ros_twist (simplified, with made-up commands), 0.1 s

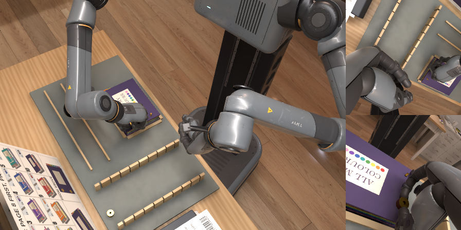R 426 -103 44, -3 1 -100, -89 45 3, 5, tips 16 30 107, 25 58 109, 6 45 63, -14 43 56. L 432 85 257, -50 -79 -36, -34 -20 92, 5, tips 17 -36 124, 24 -58 124, 6 -58 124, -14 -58 121. Camera 903 357 1091, -47 -31 -83, -63 77 6

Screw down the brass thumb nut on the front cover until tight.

right_twist: {linear: {x: 0.003, y: -0.001, z: 0.001}, angular: {x: -0.02, y: -0.07, z: -0.67}}
right_gripper: {position: 0.000}
right_thumb: {thumb_x: 0.005, thumb_y: -0.009, thumb_z: 0.001}
right_index: {index_x: 0.000, index_y: 0.017, index_z: 0.003}
right_middle: {middle_x: 0.000, middle_y: 0.000, middle_z: 0.000}
right_ring: {ring_x: 0.000, ring_y: 0.000, ring_z: 0.000}
left_twist: {linear: {x: 0.000, y: 0.000, z: 0.000}, angular: {x: 0.00, y: 0.00, z: 0.00}}
left_gripper: {position: 0.005}
left_thumb: {thumb_x: 0.000, thumb_y: 0.000, thumb_z: 0.000}
left_index: {index_x: 0.000, index_y: 0.000, index_z: 0.000}
left_middle: {middle_x: 0.000, middle_y: 0.000, middle_z: 0.000}
left_ring: {ring_x: 0.000, ring_y: 0.000, ring_z: 0.000}
